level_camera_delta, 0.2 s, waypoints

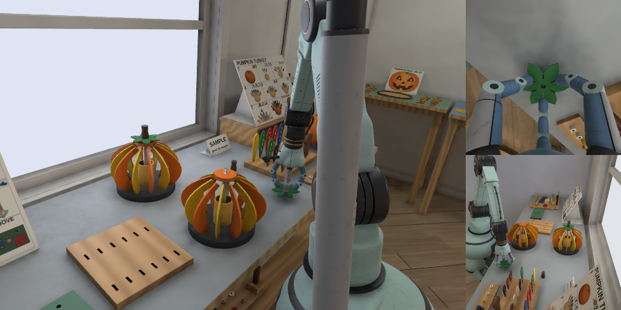R 216 526 973, 0 100 0, 19 0 98, 44, tips 0 -28 145, 27 15 145, -28 16 145. Base. Camera 564, 3 40 92, 100 -8 0

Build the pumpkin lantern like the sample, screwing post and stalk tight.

R441439464500500500485t500509497i488493495m512494496 B500500500
